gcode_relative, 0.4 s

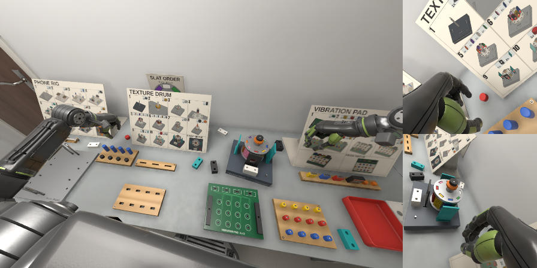R 501 -319 194, -7 6 -100, 61 80 0, 9, tips 16 35 125, 23 59 126, 6 58 125, -10 40 66, -21 39 60. L 423 544 121, -1 13 -99, -100 -4 0, 27, tips 15 -18 124, 15 -76 125, 6 -44 74, -10 -40 66, -22 -39 59. Base. Camera 98 20 611, 64 16 -75, 25 -97 0

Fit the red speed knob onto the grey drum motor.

T1 G91 G1 X0.0 Y0.0 Z0.0 A0.0 B0.0 C0.0 S8.6
T2 G91 G1 X40.4 Y18.6 Z-24.6 A-0.3 B-0.2 C10.2 S27.5
